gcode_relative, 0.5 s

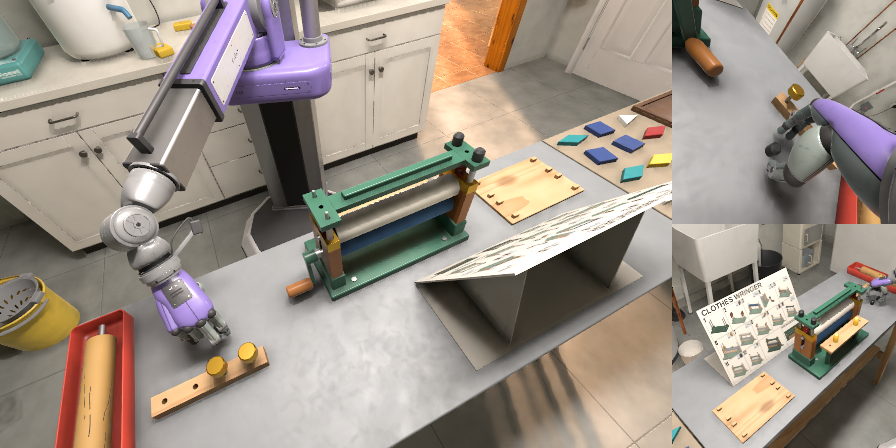R 750 -29 34, 0 0 -100, 78 62 1, 42, tips 15 19 122, 24 76 123, 6 76 123, -9 31 78, -18 32 70. Base. Camera 991 240 586, -65 -4 -76, 2 100 -7

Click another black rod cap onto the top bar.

G91 G1 X-1.7 Y-0.3 Z-10.2
